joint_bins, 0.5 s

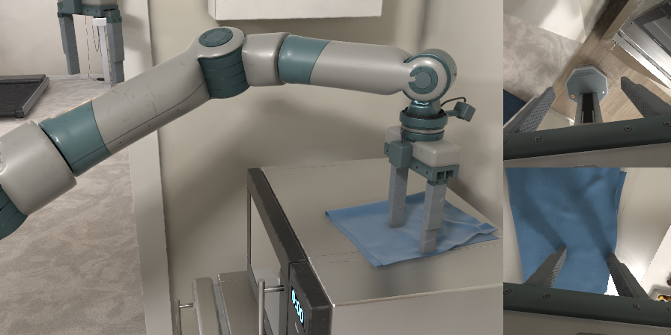R joints 112 17 93 68 65 88 134, 501 -738 16, -2 -3 -100, -62 -78 4, 79. L joints 131 8 -86 90 -49 98 -93, 438 -67 208, 0 0 -100, 0 -100 0, 128. Torso joints 741. Camera -246 -932 442, 76 52 -39, 57 -82 0

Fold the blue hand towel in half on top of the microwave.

133 131 122 105 127 135 142 107 128 129 128 129 128 128 128 255 128
